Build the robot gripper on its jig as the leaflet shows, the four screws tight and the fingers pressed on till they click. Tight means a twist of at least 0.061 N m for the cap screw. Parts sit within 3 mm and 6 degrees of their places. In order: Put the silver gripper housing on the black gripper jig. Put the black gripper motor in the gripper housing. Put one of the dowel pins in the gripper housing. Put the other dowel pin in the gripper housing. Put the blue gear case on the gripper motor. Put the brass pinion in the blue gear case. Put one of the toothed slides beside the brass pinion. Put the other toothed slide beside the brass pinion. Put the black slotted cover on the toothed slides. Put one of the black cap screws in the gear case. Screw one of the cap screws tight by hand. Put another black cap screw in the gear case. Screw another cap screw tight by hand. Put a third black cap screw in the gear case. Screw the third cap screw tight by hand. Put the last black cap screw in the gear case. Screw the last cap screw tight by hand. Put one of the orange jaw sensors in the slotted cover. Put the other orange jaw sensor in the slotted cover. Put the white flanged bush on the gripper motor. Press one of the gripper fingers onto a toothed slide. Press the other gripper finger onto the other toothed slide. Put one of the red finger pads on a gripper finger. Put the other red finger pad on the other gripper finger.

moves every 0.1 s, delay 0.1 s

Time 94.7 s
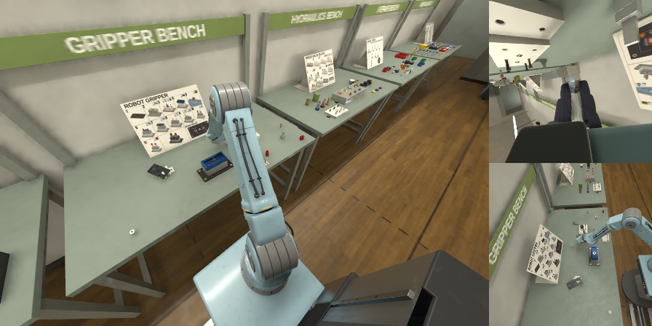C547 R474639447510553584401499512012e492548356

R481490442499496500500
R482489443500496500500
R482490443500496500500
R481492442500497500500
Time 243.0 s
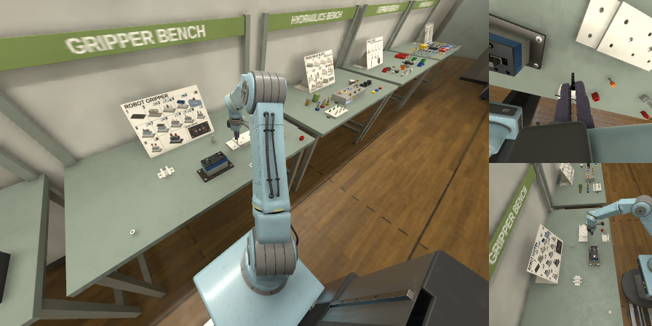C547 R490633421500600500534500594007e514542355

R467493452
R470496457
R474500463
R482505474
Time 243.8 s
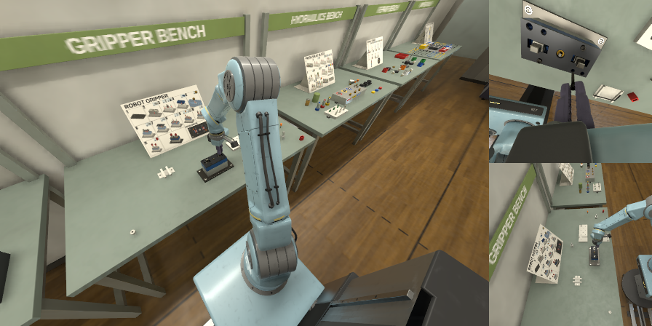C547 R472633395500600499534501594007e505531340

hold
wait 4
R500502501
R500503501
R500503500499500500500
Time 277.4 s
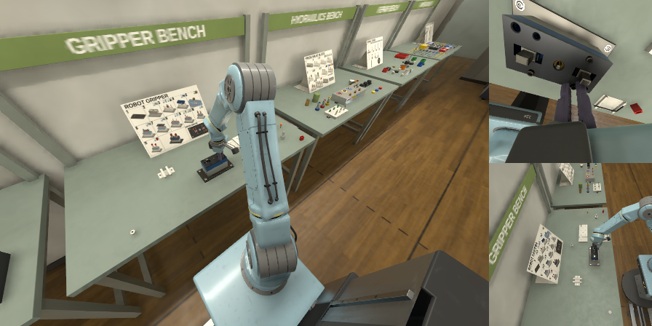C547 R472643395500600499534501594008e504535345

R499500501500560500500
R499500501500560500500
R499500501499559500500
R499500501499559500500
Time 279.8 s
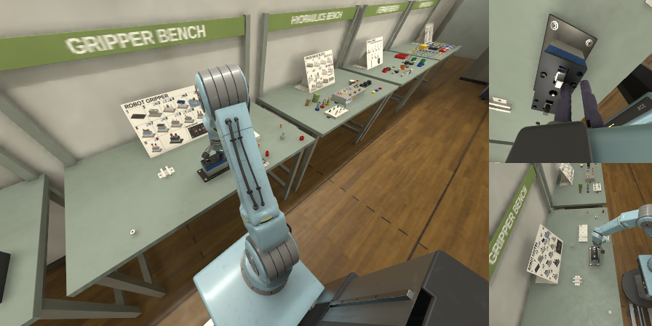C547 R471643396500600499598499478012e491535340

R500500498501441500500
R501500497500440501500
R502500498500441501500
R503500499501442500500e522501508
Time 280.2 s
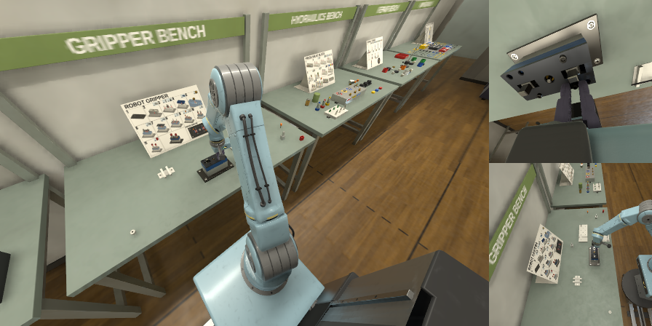C547 R471643396500600499580501560012e498535343

R502500499501450500488
R501500500500491500500
R499500501500535500500
R498500501500555500500
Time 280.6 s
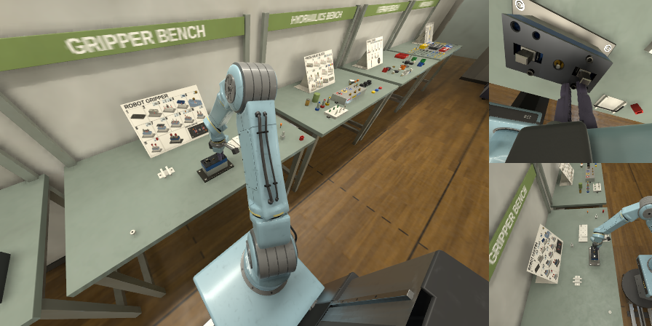C547 R472643395500600499534501594008e504535345

R498500501499560500500
R498500501499560500500
R498500501500556500500
R498500501500543500500
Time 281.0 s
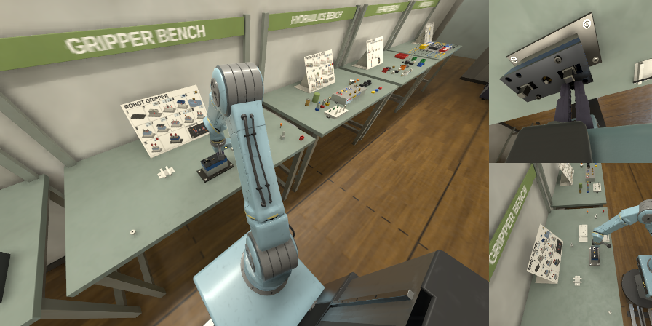C547 R472643396500600499593500536006e497535342

R499500501500528500500
R499500501499521500500
R499500501499520500500
R499500501500520500500
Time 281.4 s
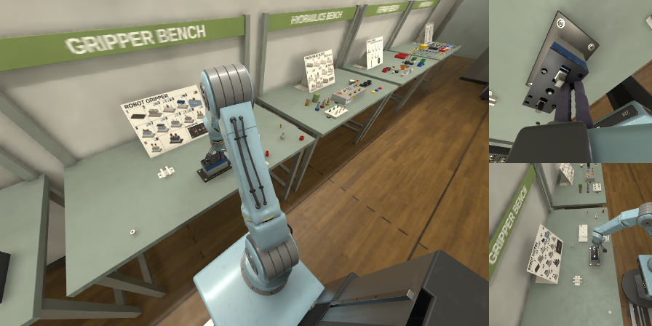C547 R472643397501600499599499487006e492535341

R499500500500514500514
R498500499500487501505
R498500499500458501500
R500500499501444500500
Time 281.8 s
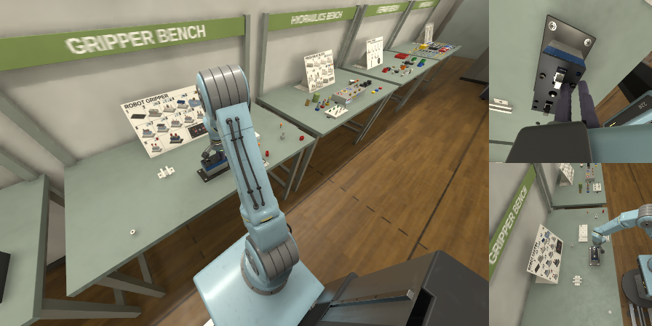C547 R472643396500600499597500477011e491535340

R500500498501441500500
R501499497500441500500
R502500498500442500500
R502500499500441500500
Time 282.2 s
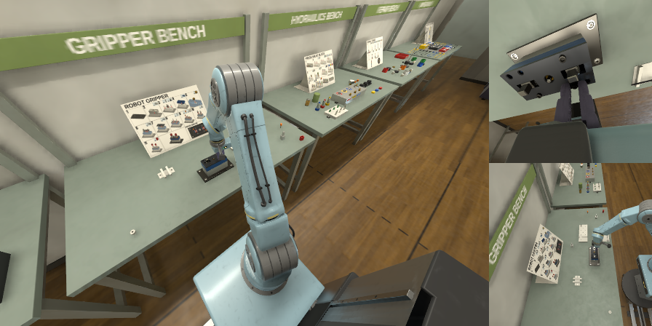C547 R472643396500600499580500560011e499535343

R502500500500446501500
R502500500500466501500
hold
R500500500501498500500
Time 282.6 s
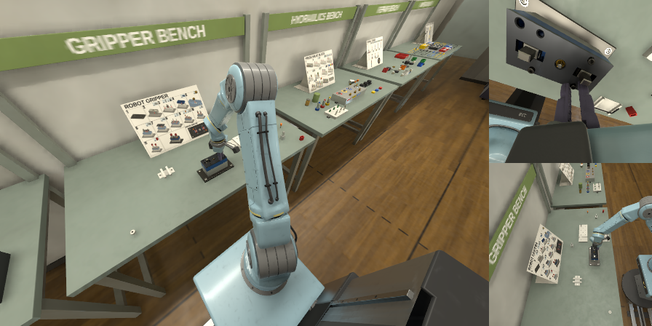C547 R472643395500600499519501598011e506535346

hold
hold
R499500500499525500489
R498500501499550500500
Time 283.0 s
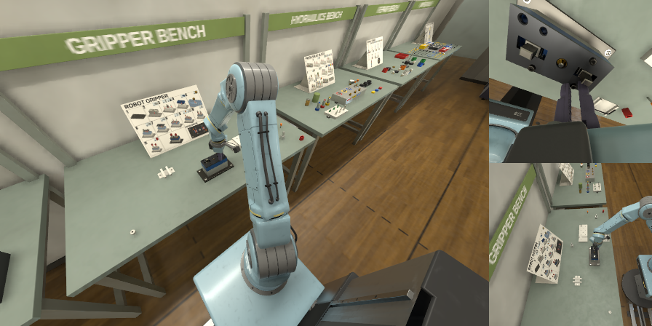C547 R472643395500600500517500598011e506535345

R498500501500558499500
R498500501500559499500
R498500501500559500500
R498500501499559500500
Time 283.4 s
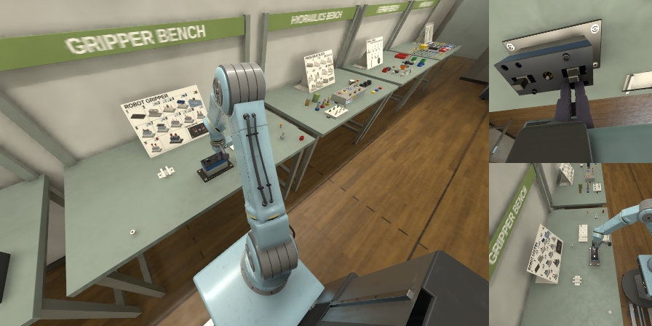C547 R472643396501600499584500555006e498535343

R499500501499558500500
R499500501500550500514
R498500500500509500505
R498500499500466500500
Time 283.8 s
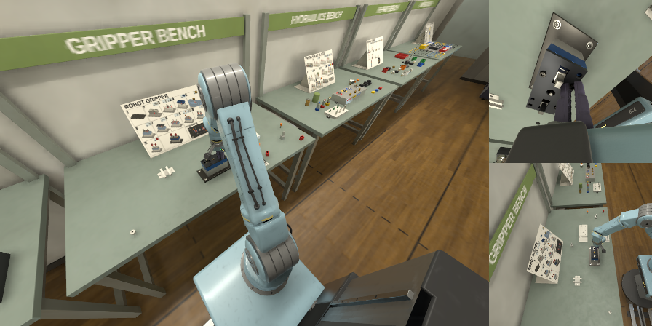C547 R472643397501600499597499475007e490535340

R500500498500445500500
R500500497500441500500
R501500498500442500500
R502500498500441500500e523501508
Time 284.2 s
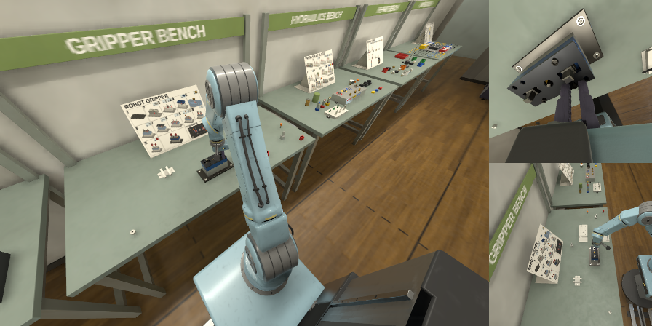C547 R471643396501600499592500540011e496535342

R502500498500441501500
R503500500500449501489
R501500501500491500500
R499500501500535500500
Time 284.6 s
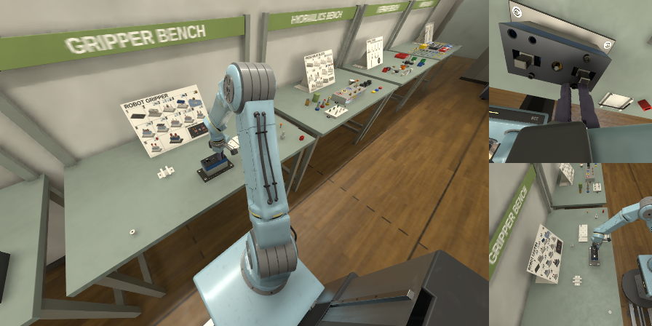C547 R472643395500600499530501595011e505535345

R498500501500556500500
R498500501500560500500
R498500501499559500500
R498500502499558500500
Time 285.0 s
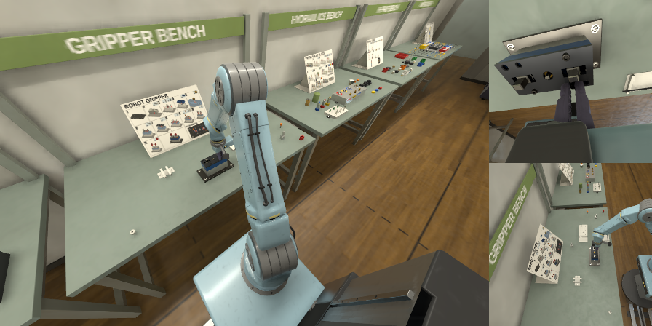C547 R472643396500600500584500555007e499534343

R499500502499559500500
R499500502500551500514
R499500500500510500505
R499500499500467500500
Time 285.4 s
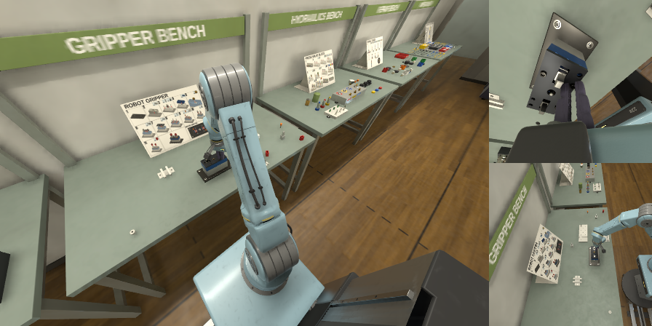C547 R472643397500600500596500473009e491535340

R500500499500461500500
R499500499500472500500
R500500499500479500500
R501499499500480500500
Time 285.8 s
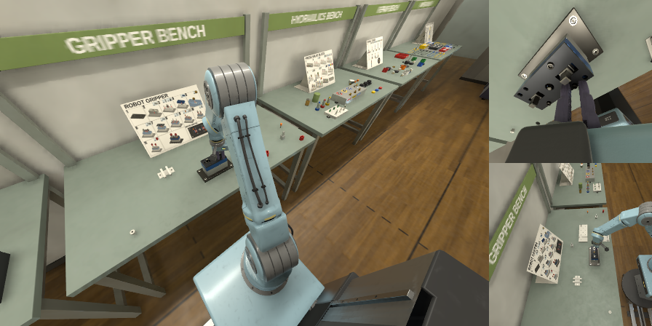C547 R471643396500600499598500517012e495535341

R500500499500481500500
R500500499500478500500
R501500498500464500500
R502500498500450500500
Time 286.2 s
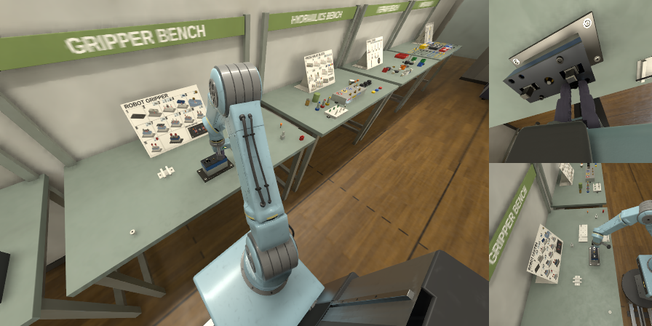C547 R471643396500600499588500547012e498535342

R503500499500444500500
R502500500500450500488
R501500501500490500500
R499500501500534500500
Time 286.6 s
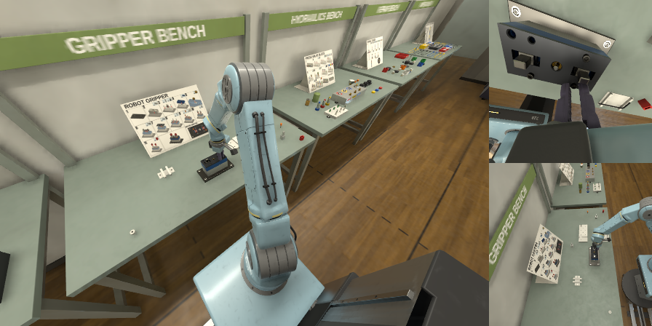C547 R472643395501600499531501595012e504535345

R498500501500555500500
R498500501500560500500
R498500501500560500500
R499500501500558500500
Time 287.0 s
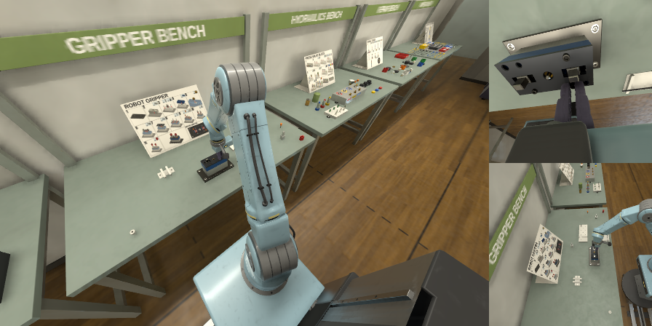C547 R472643396500600499584500555006e498534342

R499500501500559500500
R500500500500490500500
hold
hold
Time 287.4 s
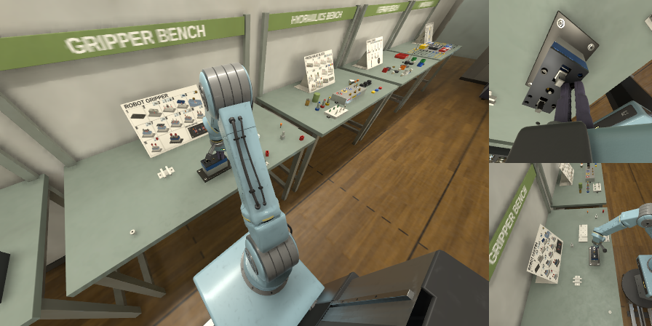C547 R472643396501600500600499503006e493535341

hold
hold
R499500499500481500515
R498500498500462500505
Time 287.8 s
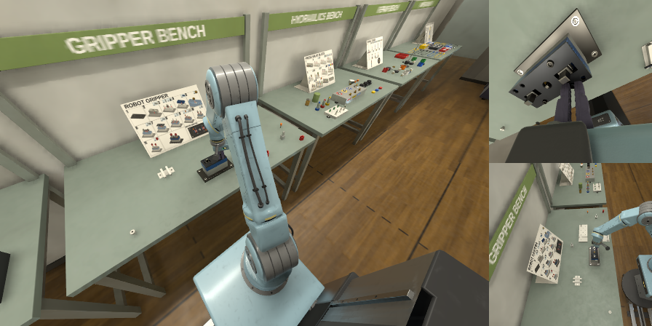C547 R472643396501600499597500523006e495534341

R499500498500455500500
R501501498500455500500
R502501499500456500500
R502501500500459500489
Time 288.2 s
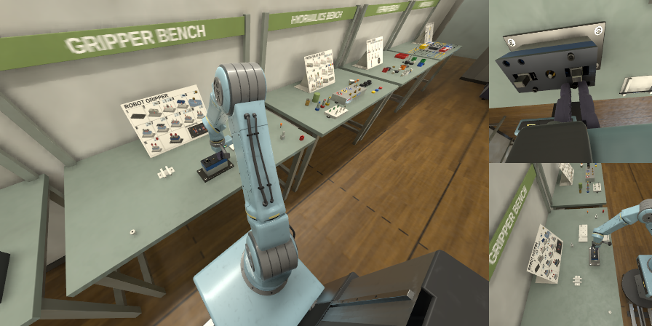C547 R472643395501600499566500575011e500535343

R502501500500474500500
hold
hold
hold
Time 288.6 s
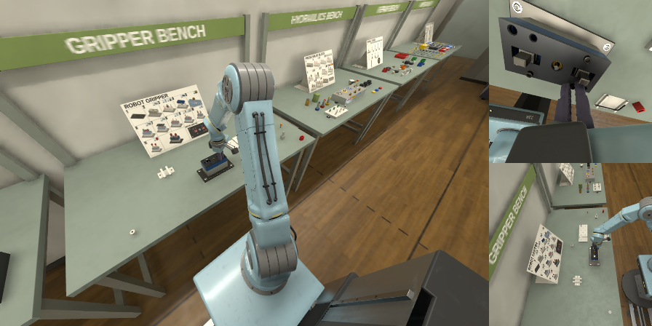C547 R472643396501600500532500595006e504535345

hold
R499501499500515500500
R499501500500529500500
R500500500500500500500
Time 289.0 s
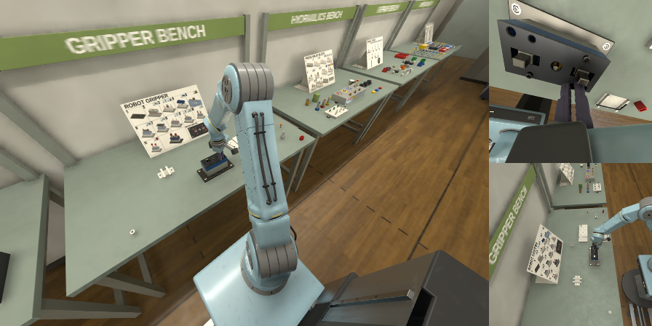C547 R472643396501600500539500592006e503535344

hold
hold
hold
hold
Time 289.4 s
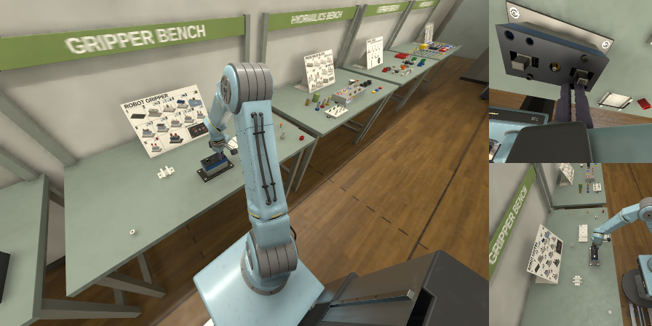C547 R472643396501600500539500592006e503535344

R500500500500501500514
R500501499500500500505
R499501498
R500501498499497500500
R500501499499494500500
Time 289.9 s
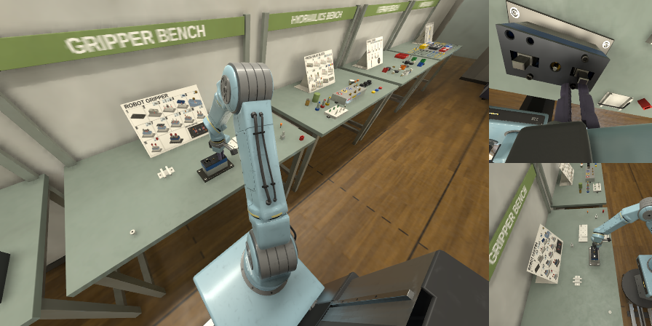C547 R472643395501600500539500592011e503535344

hold
hold
hold
R500500501500500500489
hold
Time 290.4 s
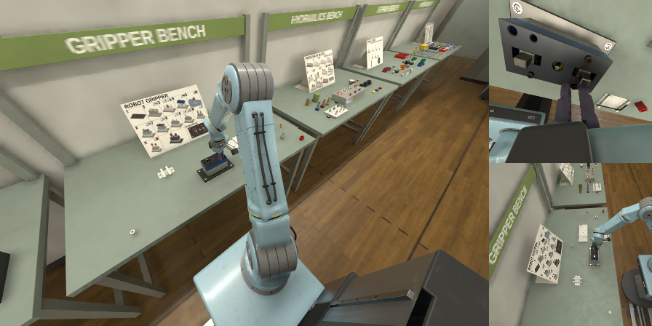C547 R472643395501600499534501594011e503535345

hold
hold
hold
hold
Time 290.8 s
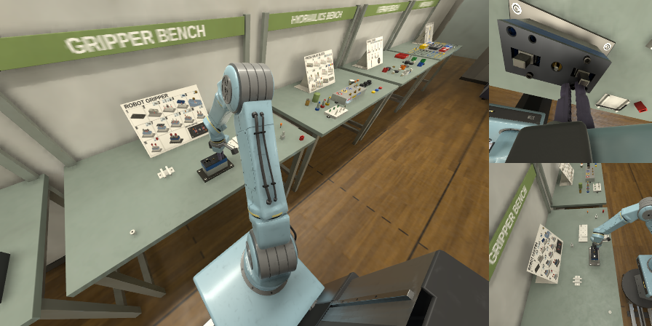C547 R472643396501600499534501594007e503535345

hold
hold
R500500499500514500500
R499500500500528500500
R499500500500534500500
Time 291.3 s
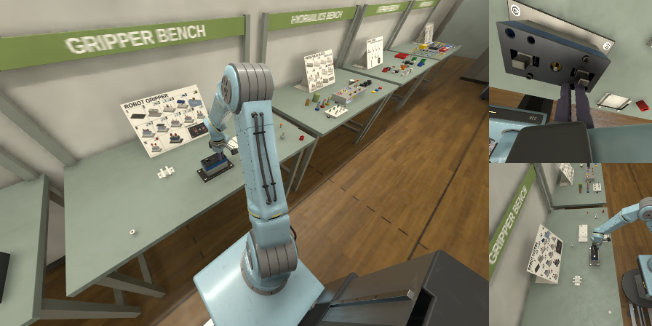C547 R472643396501600499541500591006e503535344

R500500500500487500500
hold
hold
R500500500
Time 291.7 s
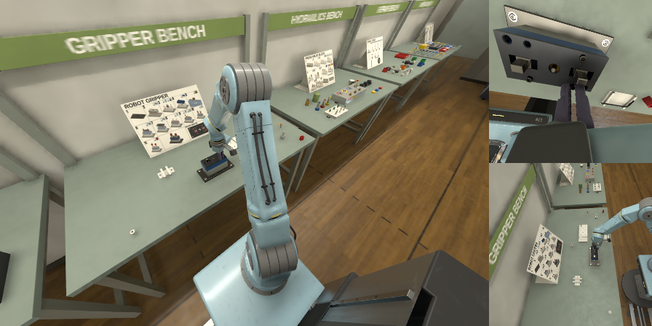C547 R472643396501600499542500591006e502535344

R500500500500500500500
R500500499500500500514
R500500498500500500505
R500500498500497500500
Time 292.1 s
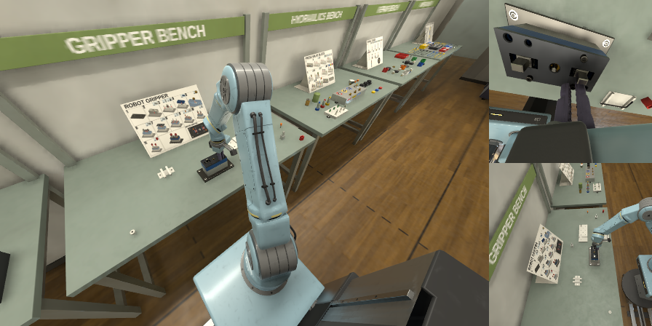C547 R472643395501600499542500591011e503535344

R500500500500492500500
R500500501500491500500
hold
hold
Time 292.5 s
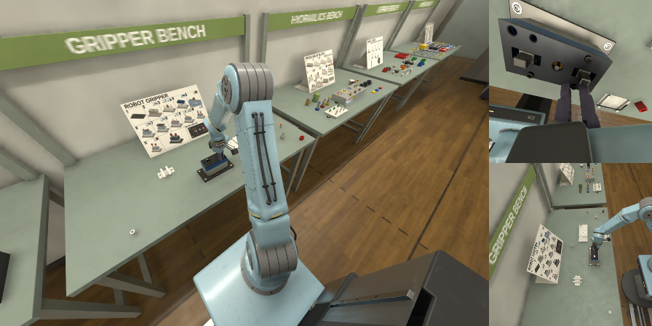C547 R472643395501600499533500594012e503535345

hold
R501500500500500500488
hold
hold
hold
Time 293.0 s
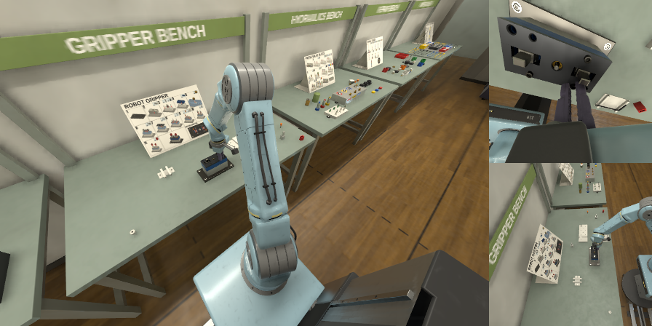C547 R472643395501600499533500594007e504535345

hold
hold
hold
hold
R499500499500514500500
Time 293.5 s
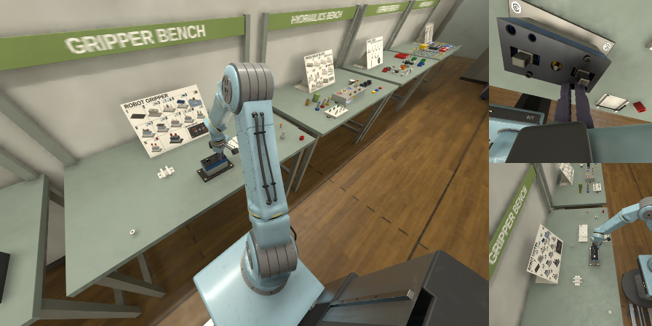C547 R473643396501600500533500594006e504535345

R499500500500529500500
R500500500500500500500
hold
hold
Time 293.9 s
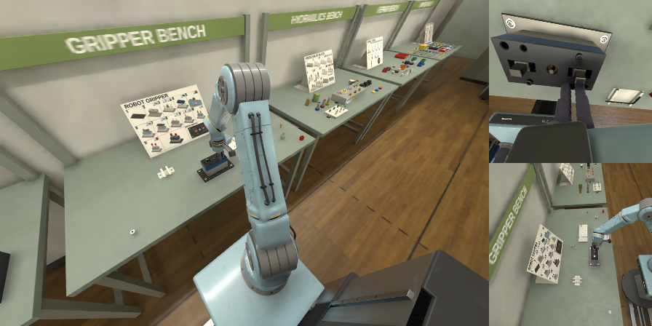C547 R473643396501600500545500589006e502535344

hold
hold
R500500500500500500514
R499500499500500500505
R499500498500499500500
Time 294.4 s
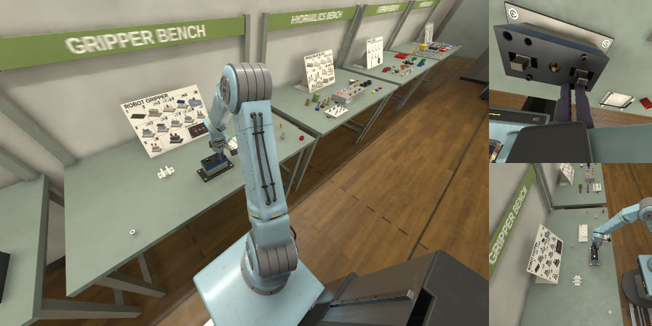C547 R472643396501600500541500591007e503535344

R500500499500495500500
R501500501500492500500
R500500501499494500500
hold
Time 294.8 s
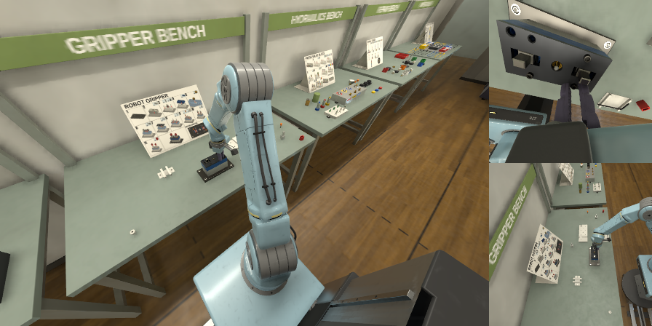C547 R472643395501600500534500594012e503535344

hold
R500500500501500500488
hold
hold
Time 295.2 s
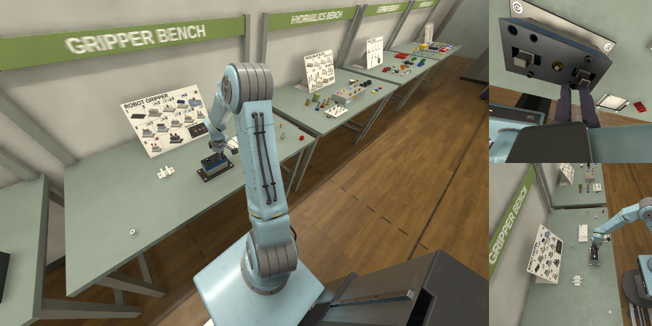C547 R472643395501600499533500595012e503535345

hold
hold
hold
R500500499
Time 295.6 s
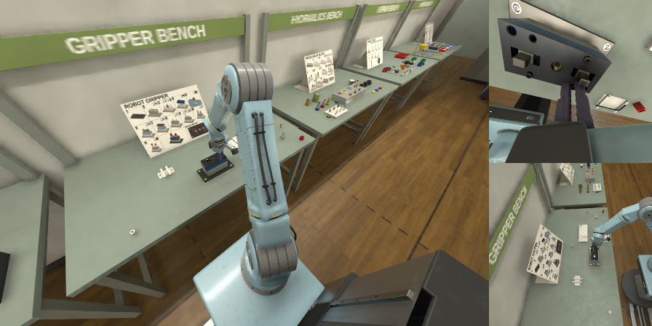C547 R472643396501600500533500595006e503535345

hold
hold
R500500499499514500500
R499500499499529500500
R500500500500500500500
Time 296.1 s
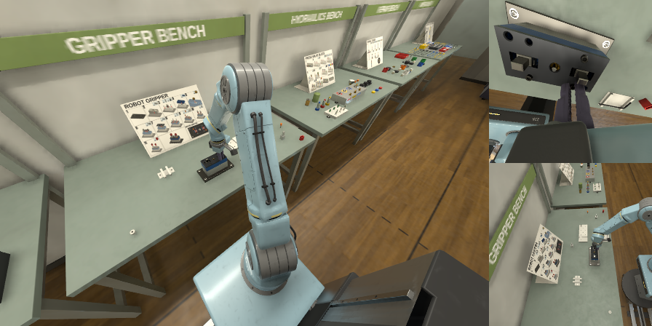C547 R472643396500600499546500589007e503535344

hold
hold
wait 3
R500500499500501500500
R499500499500503500500
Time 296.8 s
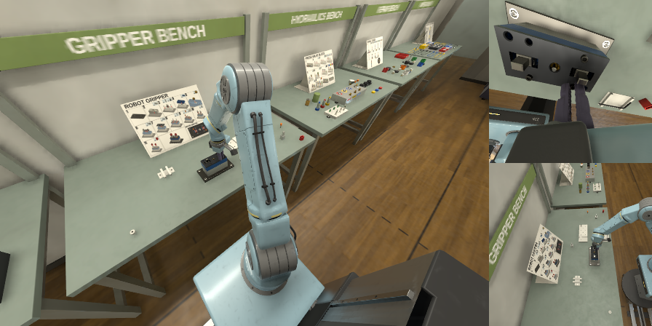C547 R472643396501600500540500592006e503535344

R499500499500505500500
R499500499500506500500
R500500500500498500500
hold
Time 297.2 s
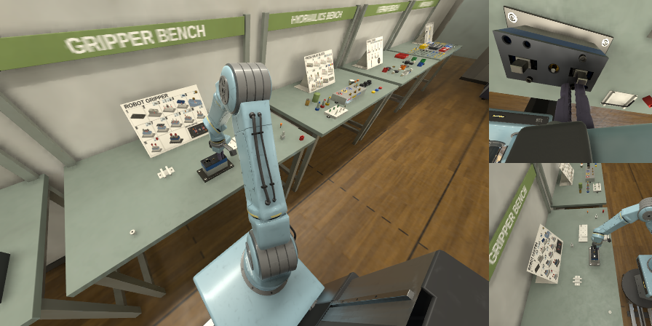C547 R472643396501600500545500589006e502535344

hold
hold
hold
R500500500500500500514
R500500500500500500509
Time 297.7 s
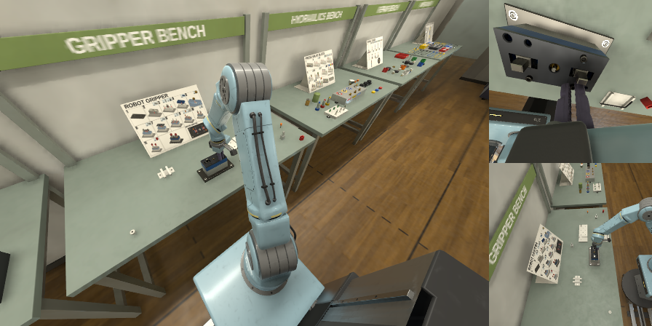C547 R472643396501600500542500591006e502535344

R500500500
hold
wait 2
R500499500
R500497499
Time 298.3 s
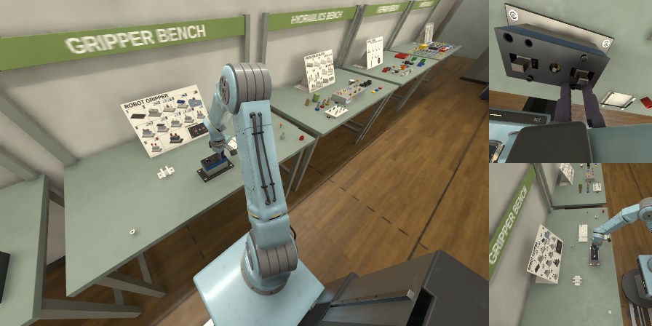C547 R472643396501600500542500591016e502535344

R500491501
R502485505500501500508
R510483519501503501500
R517484533502504502500
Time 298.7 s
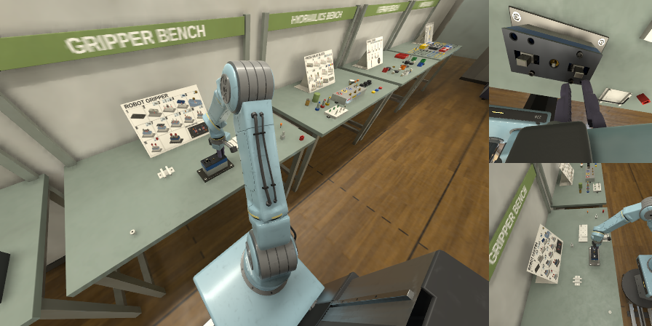C547 R473638397501600500543500590019e503533343

R523489544503506503500
R526494551504508504500
R528498554505510505500
R527500554505510505500
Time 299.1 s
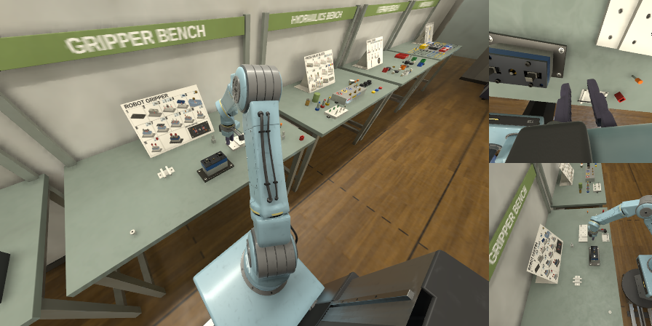C547 R483634417496600505552498585024e509537348

R526500553505510505500
R527500554505511506500
R527501554505511507500
R527502554504511506500
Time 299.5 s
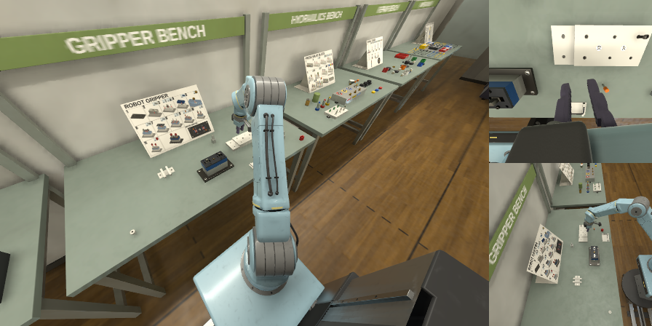C547 R495634441489598514565497576024e516547360

R526506553504510506500
R526511551504509506500
R523521544503507505500
R517528534503506504500
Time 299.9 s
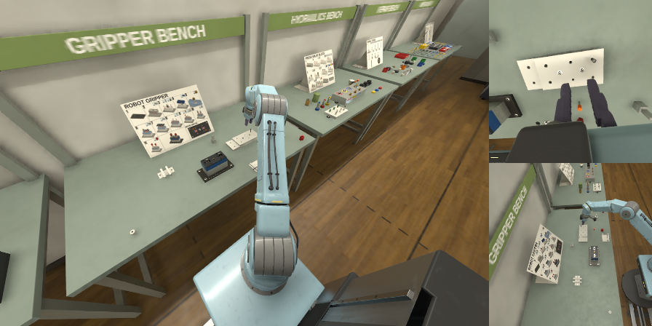C547 R507638463483596520576499566024e522564372

R509528521502504503500
R503522509
R500512502
hold
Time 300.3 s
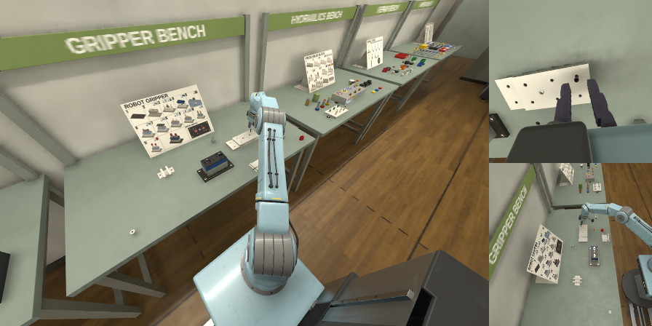C547 R511649471481595523578501562024e525579379

hold
hold
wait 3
R501505501500501500500
R501509501
